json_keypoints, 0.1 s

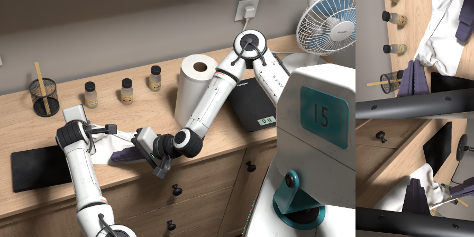R 552 -151 885, 77 7 -63, 63 1 77, 0. L 655 -166 955, 30 -64 -70, -56 48 -68, 2. Camera 176 516 1962, 19 -62 -76, -92 -39 9
{"right": {"points": [459.4, -159.5, 960.4, 545.6, -151.5, 876.8, 558.3, -151.4, 892.2]}, "left": {"points": [619.0, -89.0, 1039.0, 648.8, -161.1, 947.2, 660.9, -171.6, 962.0]}}

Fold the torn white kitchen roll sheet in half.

{"right": {"points": [489.4, -156.3, 957.3, 573.4, -139.8, 872.6, 586.1, -137.9, 888.0]}, "left": {"points": [621.7, -88.8, 1041.9, 649.2, -161.3, 949.6, 662.1, -172.5, 965.1]}}
